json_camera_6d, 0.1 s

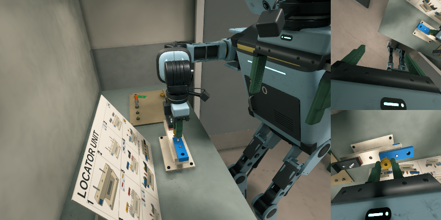R 43 70 660, 4 85 53, 17 51 -84, 29. L 203 -19 338, 6 86 51, -36 -46 81, 110. Base. Camera 1407, -5 -86 -51
{"right": {"position": [0.043, 0.070, 0.660], "rotation": [0.985, -0.125, 0.122, 0.169, 0.513, -0.842], "gripper": 0.029}, "left": {"position": [0.203, -0.019, 0.338], "rotation": [-0.931, 0.233, -0.282, -0.361, -0.462, 0.810], "gripper": 0.110}, "base": [0.000, 0.000, 0.000]}

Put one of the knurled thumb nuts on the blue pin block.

{"right": {"position": [0.042, 0.071, 0.662], "rotation": [0.985, -0.123, 0.122, 0.168, 0.512, -0.842], "gripper": 0.001}, "left": {"position": [0.203, -0.019, 0.338], "rotation": [-0.931, 0.233, -0.282, -0.361, -0.463, 0.810], "gripper": 0.110}, "base": [0.000, 0.000, 0.000]}
